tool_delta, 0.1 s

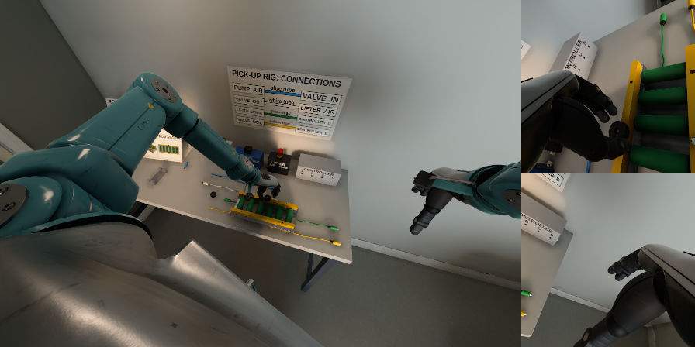R 336 321 199, 0 100 0, 57 0 82, 96, tips 15 -12 123, 21 106 124, 4 106 125. L 32 592 424, 0 100 0, -91 0 -41, 35, tips 16 -22 125, 23 -71 126, 6 -72 126. Base. Head 35 47. Camera 668, 0 73 68, 100 0 0

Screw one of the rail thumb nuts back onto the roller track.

R500500500 L500500501500500448500t499500500i500500500m500500500 B500500500
